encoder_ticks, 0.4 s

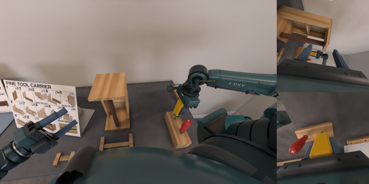R joints 114 97 -126 135 -100 84 -31, 279 -365 173, 0 0 -100, 94 -33 0, 42. L joints 88 72 -126 126 54 30 -81, 389 116 265, 42 -91 0, 0 0 100, 70. Torso joints 483. Base. Head -26 45. Camera 103 -36 593, 64 -31 -70, -44 -90 0
3349,3148,613,3580,908,2999,1693,42,3044,2870,618,3476,2667,2389,1129,70,483,0,0,2048,1755,2557

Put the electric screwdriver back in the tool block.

3335,3142,602,3576,892,2978,1697,32,3044,2871,617,3476,2666,2389,1129,70,483,0,0,2048,1755,2557
